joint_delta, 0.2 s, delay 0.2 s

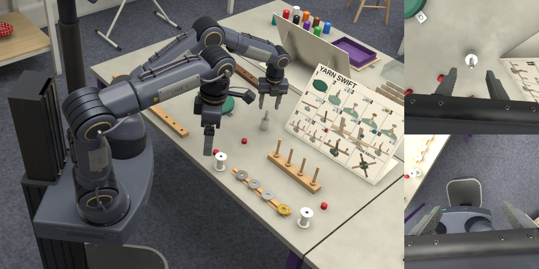R joints -23 7 12 86 -18 99 34, 355 -127 439, 0 0 -100, 0 -100 0, 110. L joints 13 50 -20 57 -3 66 73, 575 446 124, 0 -1 -100, 99 12 0, 52. Torso joints 594. Base. Camera 357 -1062 1260, -2 75 -66, 99 8 7

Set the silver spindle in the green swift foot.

L501506496504501489511500 B500500500
